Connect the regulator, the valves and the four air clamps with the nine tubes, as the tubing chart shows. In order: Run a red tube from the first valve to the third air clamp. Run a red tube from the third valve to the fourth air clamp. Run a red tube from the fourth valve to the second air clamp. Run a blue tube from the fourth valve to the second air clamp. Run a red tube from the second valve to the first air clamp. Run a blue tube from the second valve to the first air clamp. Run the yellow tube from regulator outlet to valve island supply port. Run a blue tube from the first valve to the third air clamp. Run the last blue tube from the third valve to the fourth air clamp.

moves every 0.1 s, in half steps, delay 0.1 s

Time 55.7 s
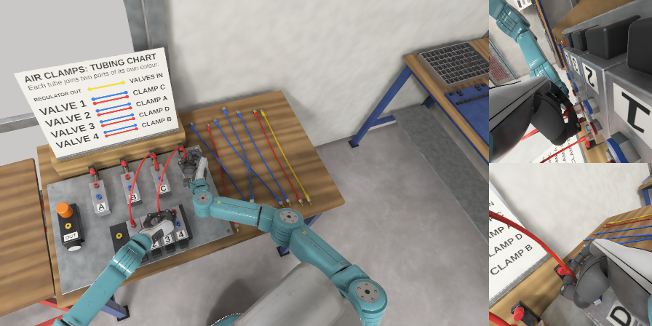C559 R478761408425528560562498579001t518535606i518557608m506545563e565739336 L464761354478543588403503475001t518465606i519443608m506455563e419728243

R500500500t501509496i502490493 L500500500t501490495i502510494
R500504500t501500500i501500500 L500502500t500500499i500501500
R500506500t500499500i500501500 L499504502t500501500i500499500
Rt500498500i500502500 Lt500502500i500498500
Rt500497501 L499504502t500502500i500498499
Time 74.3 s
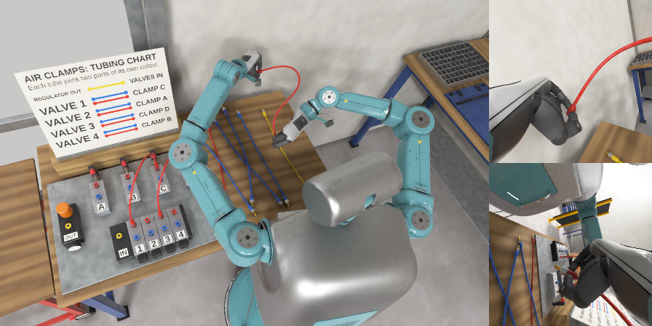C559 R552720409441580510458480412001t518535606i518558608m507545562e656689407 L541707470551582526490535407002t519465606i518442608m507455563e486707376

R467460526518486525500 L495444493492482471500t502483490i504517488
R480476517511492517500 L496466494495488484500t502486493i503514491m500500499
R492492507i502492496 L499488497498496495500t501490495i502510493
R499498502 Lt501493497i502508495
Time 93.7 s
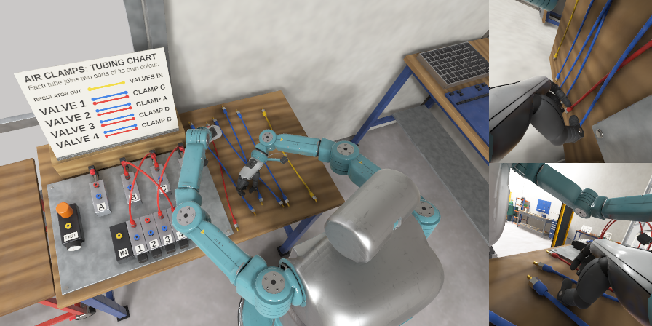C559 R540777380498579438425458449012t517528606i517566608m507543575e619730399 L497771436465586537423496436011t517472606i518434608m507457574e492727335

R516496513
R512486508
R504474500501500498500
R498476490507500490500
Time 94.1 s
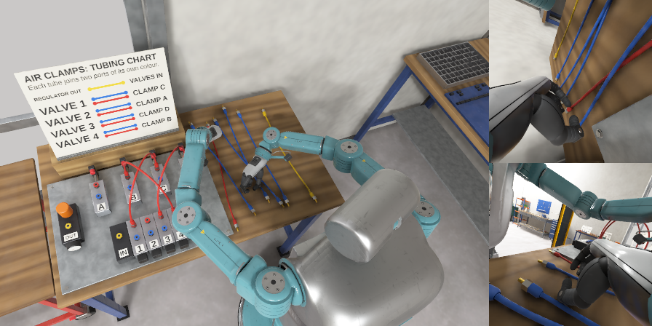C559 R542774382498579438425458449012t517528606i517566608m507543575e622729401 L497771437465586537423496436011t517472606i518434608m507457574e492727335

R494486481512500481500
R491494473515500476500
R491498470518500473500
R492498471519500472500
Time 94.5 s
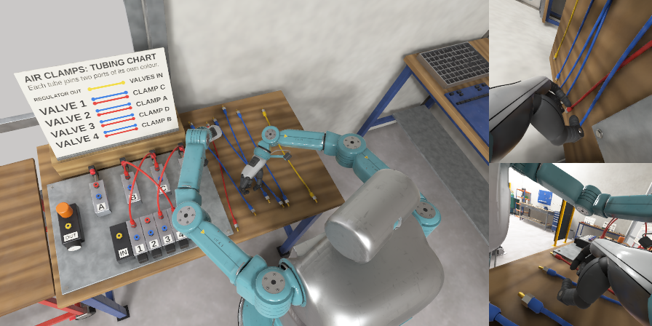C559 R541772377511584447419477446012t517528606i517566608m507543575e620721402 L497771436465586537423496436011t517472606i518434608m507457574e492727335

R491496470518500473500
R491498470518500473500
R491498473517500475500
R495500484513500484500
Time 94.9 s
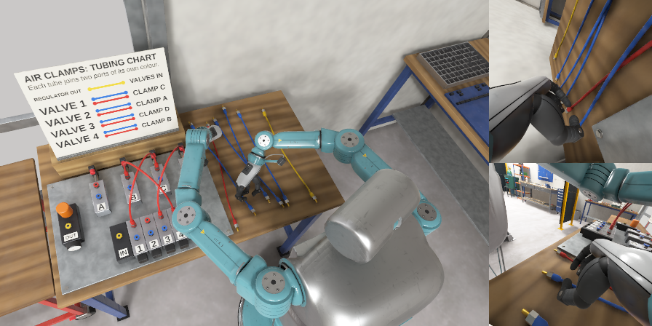C559 R540772372527586457417498444012t517528606i517566608m507543575e613713399 L497771436465586537423496436011t517472606i518434608m507457574e492727335

hold
hold
hold
hold
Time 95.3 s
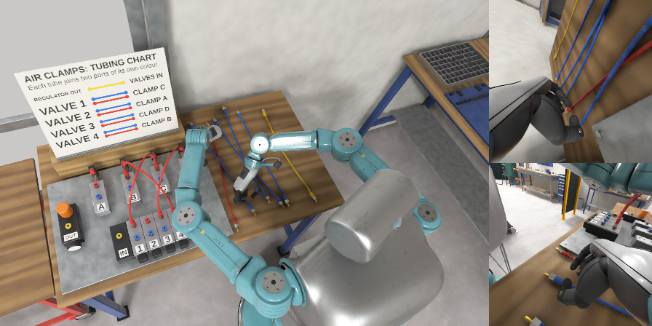C559 R540772371531587461417504444012t517528606i517566608m507543575e612712398 L497771436465586537423496436011t517472606i518434608m507457574e492727335

hold
R513520484500502500500e517524511
R521538473e528534515
R519540476497502501500
R509532487
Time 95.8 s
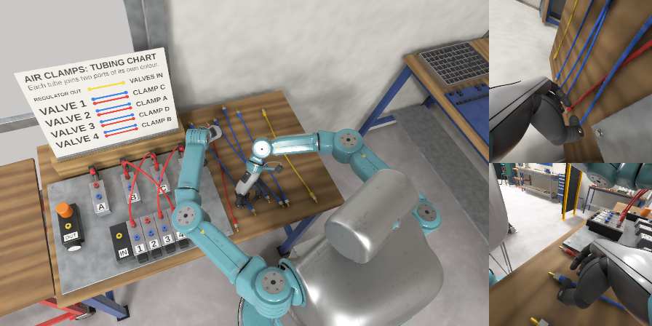C559 R543777368530587460417504445012t517528606i517566608m507543575e615717400 L497771437465586537423496436011t517472606i518434608m507457574e492728335

R504524493500502500500
R501516498t500503500i500497500
R502510501t500505500i500495500
R500506500
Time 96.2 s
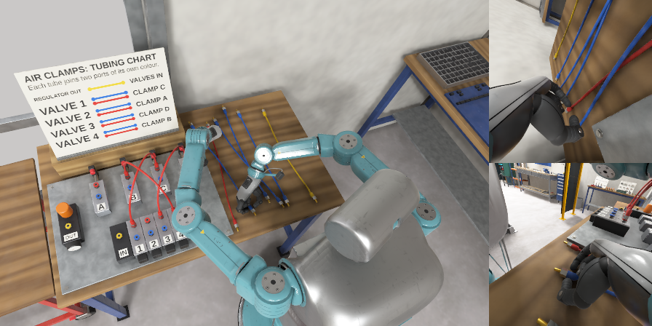C559 R543781366530586459416503446010t517529606i518565608m507543574e616719400 L497771436465586537423496436011t517472606i518434608m507457574e492728335

Ri500495500
Ri500495500
R502504501t500501500
Rt500498500i500496500
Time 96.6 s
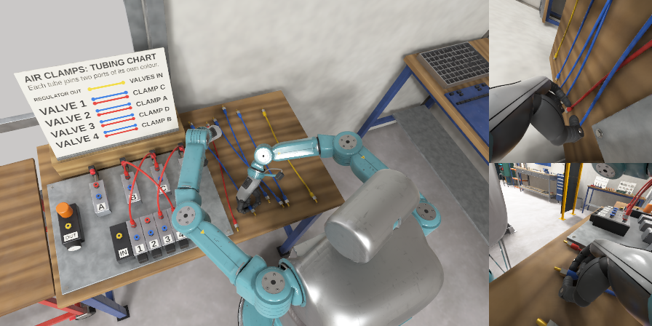C559 R543781366529587459416503446003t517533606i518559607m507543574e616719400 L497771436465586537423496436011t517472606i518434608m507457574e492728335

Rt501506497i501494497m500501499
R502502501t502514493i503487493m500500497
R501488503t503521489i504483489
R498474504t502518490i503484490m500500497
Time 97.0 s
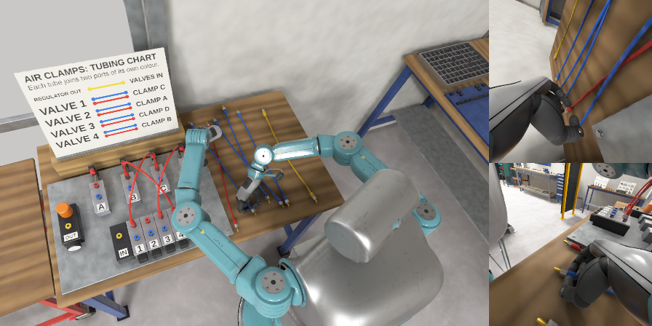C559 R543781366530587459416503446001t518534606i519557607m507543573e616718400 L497771436465586537423496436011t517472606i518434608m507457574e492728335

R498464504t502514493i503488493m500500497
R499466502t501509496i502491496m500500497
R499478502t501508496i502492496m500500497
Rm500500497
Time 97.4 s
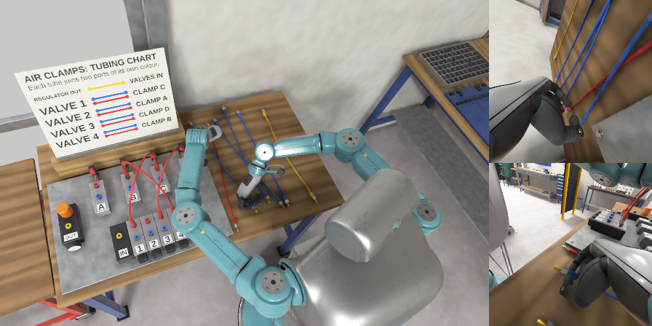C559 R543775367530587460416503446001t518534606i519557607m507543569e616714401 L497771436465586537423496436011t517472606i518434608m507457574e492728335

Rm500500497
hold
Rm500500497
R509498496500498500500 L498500504500502500500
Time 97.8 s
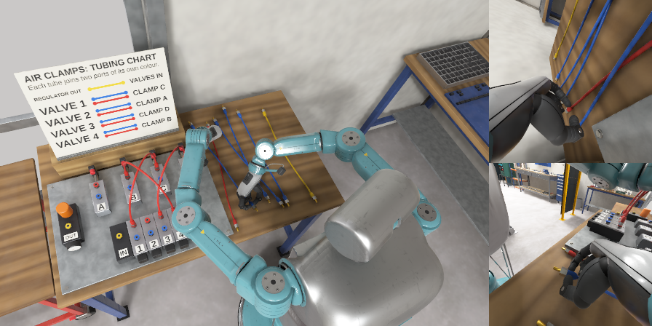C559 R543774367530586459416503446001t518534606i520557607m507543565e616714401 L497771436465586537423496436011t517472606i518434608m507457574e492728335

R524496488500494500500 L494500508
R538494483500492500500m500501498 L491498513
R543494482500492500500 L490500515498502499500
R543494482500492500500t502510495i501491495 L490500515
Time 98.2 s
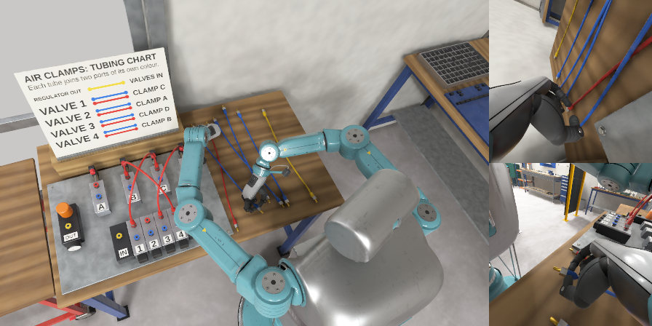C559 R551773364532587461419503441001t518534606i520557607m507544563e621712404 L495771439467587537422496437011t517472606i518434608m507457574e495727337

R541494481498490499500t501512494i501489494m500501500 L488500514
R532494485498492499500t501511494i501490494m500501500 L491500513
R517498493t501508496i501492496
L499500502
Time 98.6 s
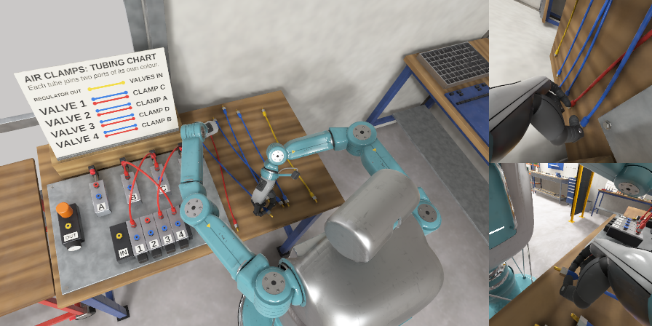C559 R557772361533586462422503438002t518534606i519557607m507545563e625711406 L494771441467587537422496438011t517472606i518434608m507457574e498726341

R500500500
hold
L501500498
R502500496 L502500496 B502500500
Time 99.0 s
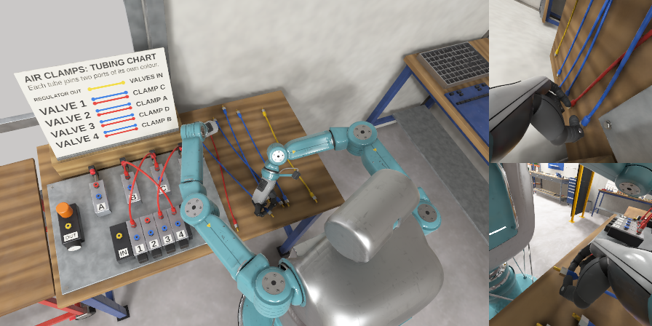C559 R557772361533586462422503438002t518534606i519557607m507545563e625711406 L493771441466587537422496437011t517472606i518434608m507457574e498726340

R503500490 L505500491 B504501500
R506500488 L506502488e481500484 B507501500
R507500481 L507502481e478500477 B510500500
R511500479 L509498478 B513499500
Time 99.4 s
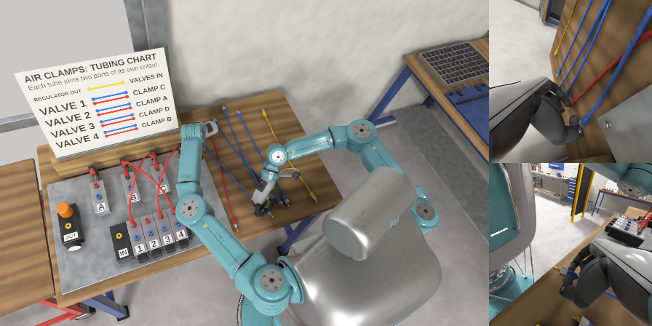C559 R556772361533586462422503438002t518534606i519557607m507545563e625710409 L493771441466587537422496437011t517472606i518434608m507457574e493726340

R512500477 L512500477 B514500500
R510500476 L512502477 B514500500
R510500476 L511502474 B513500500
R512500477 L510500476 B512500500
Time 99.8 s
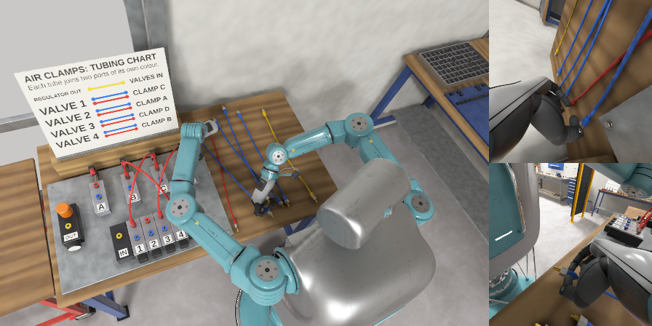C559 R556772361533586462422503438002t518534606i519557607m507545563e623709414 L493771441466587537422496437011t517472606i518434608m507457574e486727340

R510500480 L510500480 B510500500
R507500486 L507500486 B508500501
R505500491 L505500491 B506500501
L503500495
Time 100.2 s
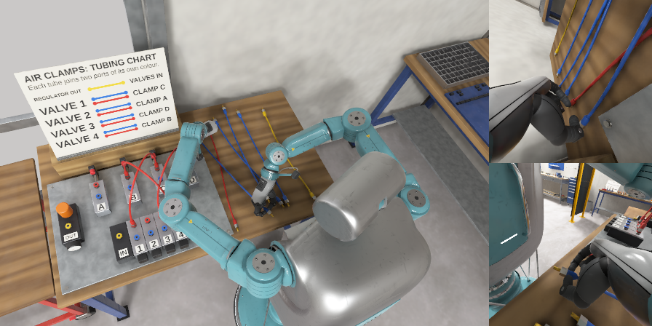C559 R556772362533586462422503438002t518534606i519557607m507545563e621708418 L493771442466587537422496437011t517472606i518434608m507457574e482728340

R501500498 L501500498
hold
hold
hold
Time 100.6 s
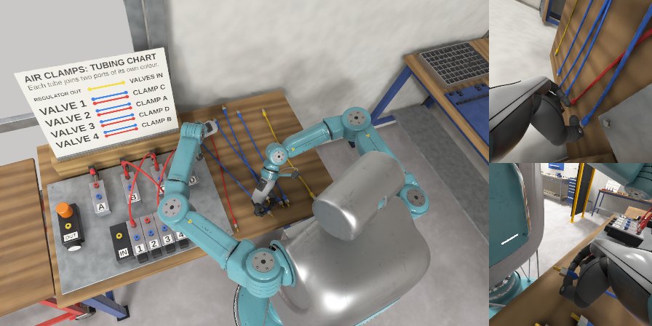C559 R556772361533586462422503438002t518534606i519557607m507545563e621708418 L493771441466587536422496437011t517472606i518434608m507457574e482728340

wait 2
L490518506500498500500
L480536512
L484540514502498501500
L488530514502498501500
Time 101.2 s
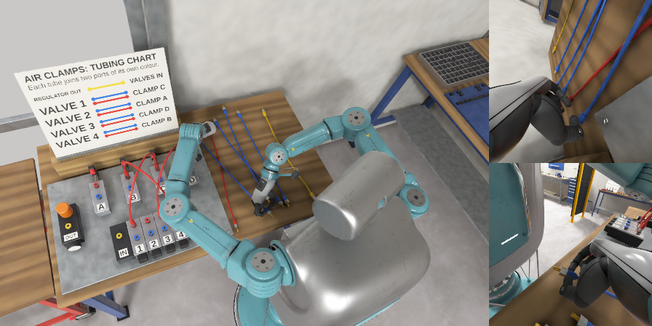C559 R556772361533586462422503438002t518534606i519557607m507545563e621708418 L490777443466587536423496436011t517472606i518434608m507457574e484730342

L495522513
L499516511
L498512504
L496508498t500497500i500503500
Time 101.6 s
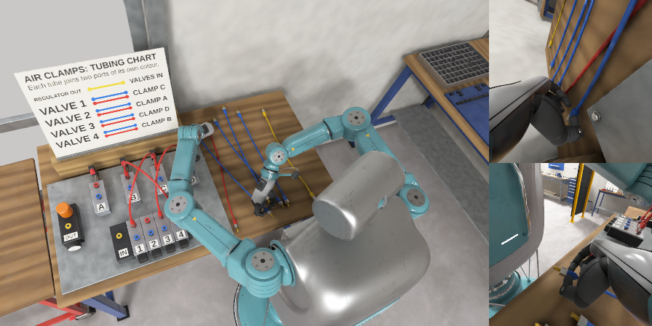C559 R556772361533586462422503438002t518534606i519557607m507545563e621708418 L489780445466587536423497436011t517472606i518435608m507457574e486732344

L495506497t500495500i500505500
L496508498
Li500505500
Lt500498500i500505500
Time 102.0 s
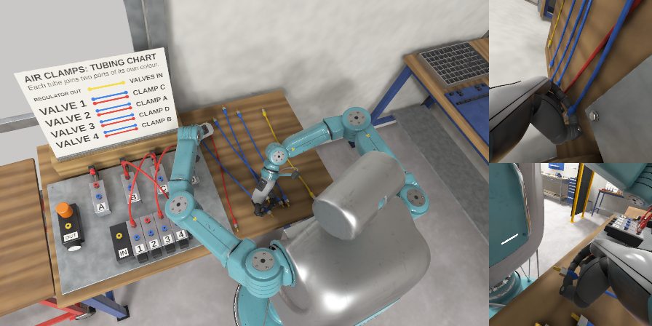C559 R556772361533586462422503438002t518534606i519557607m507545563e622708418 L489781445466586537423497436005t517468606i518438607m507457574e486732344

hold
Lt500501500i500500501
Lt501495497i501506497m500500499
L496506498t502487493i503512493m500500497
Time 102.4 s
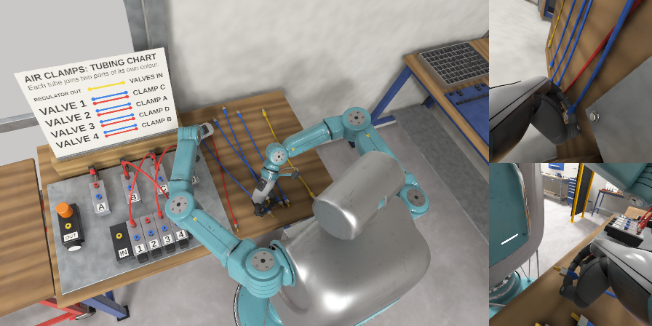C559 R556772361533586462422503438002t518534606i519557607m507545563e621708418 L489781445466586537423497436004t517468607i518441607m507457574e486732344

L497492496t503482489i504517489
L500478496m500500497
L502468496t502484492i501517490m500500497
L504466497t501488495i502513493m500500497
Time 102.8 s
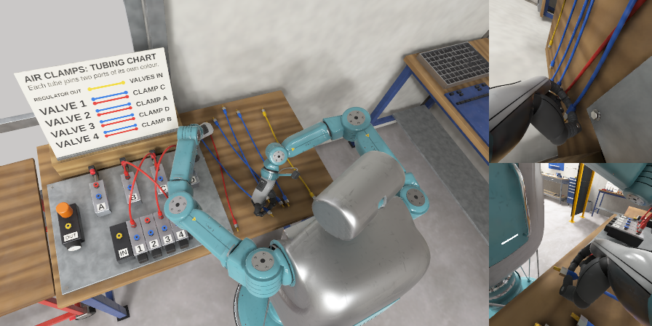C559 R556772361534586462422503438002t518534606i519557607m507545563e621708418 L489778445466587536423496436000t518465605i518442607m507457571e485730343

L501478498t500493497i502509496m500500497
Rt502509496 Lt500494497m500500497
Lm500500497
Lt501493497m500500497
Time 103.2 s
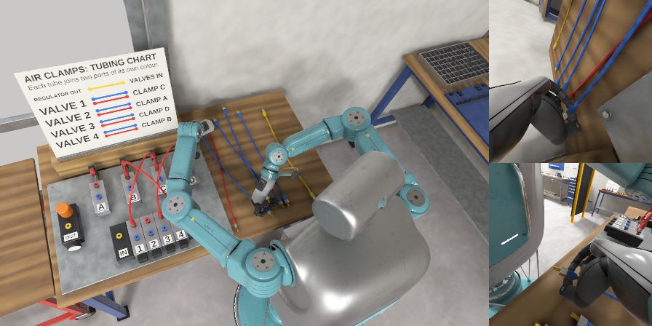C559 R556772361533586462422503438002t518534606i519557607m507545563e621708418 L489774444466587536423496436001t518465605i520442608m507456567e484729343

hold
R502488505503498504500 L508486502500496496500m500499498
R505460516511496514500 L526452507498490483500
R508438529517492524500 L542422510494484472500
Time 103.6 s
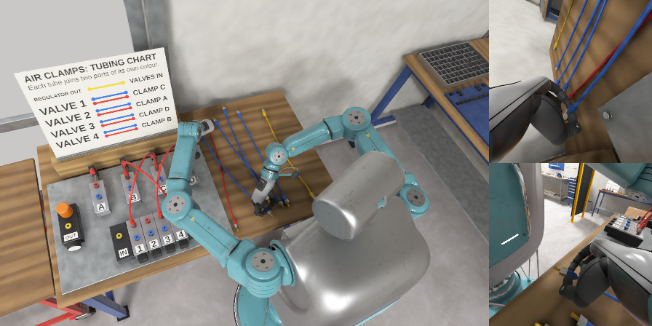C559 R556771362532588464422502437002t518534606i519557608m507545563e624705419 L490772445467588535425498434001t518465605i519442608m507456564e484728343

R511438535519490528500 L554414512494482468500e505462521
R511452539519490528500t502509495i501491495 L562416516494482468500
R512464542519492528500t502508496i501492495 L565418518492482467500
R515472546519492528500 L570420518492482467500
